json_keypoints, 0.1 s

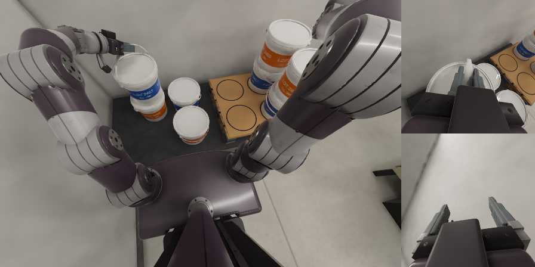R 426 -500 851, 61 -51 61, 42 -45 -79, 94. L 657 190 499, 64 -51 -58, -62 -78 0, 21. Base. Camera 0 -11 899, 39 -8 -92, -19 -98 0
{"right": {"points": [353.3, -438.5, 777.8, 402.3, -474.8, 895.9, 449.7, -525.6, 805.5]}, "left": {"points": [580.7, 250.8, 567.8, 644.4, 173.5, 498.5, 670.1, 205.7, 498.5]}, "base": [0.0, 0.0, 0.000]}

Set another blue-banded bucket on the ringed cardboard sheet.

{"right": {"points": [353.5, -438.5, 777.7, 402.5, -474.8, 895.7, 449.9, -525.7, 805.3]}, "left": {"points": [572.9, 221.2, 576.5, 642.7, 151.4, 507.5, 656.0, 167.9, 507.5]}}
